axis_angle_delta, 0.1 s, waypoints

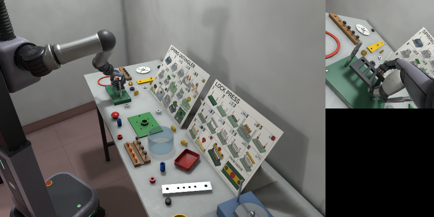R 515 -133 81, 7 10 -99, 90 -44 2, 41, tips 12 12 104, 20 66 105, 5 65 105, -8 36 47. Base. Camera -482 -1196 887, 66 49 -57, 59 -81 -2

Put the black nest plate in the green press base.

position: -0.6 0.4 -0.9; rotation: 0.51 0.84 0.16 0.3; gripper: 2.7; thumb: 0.2 1.5 -0.2; index: -0.1 -0.8 -0.1; middle: 0.0 -0.8 -0.1; ring: 0.0 -0.1 0.1
base: 0.0 0.0 0.0
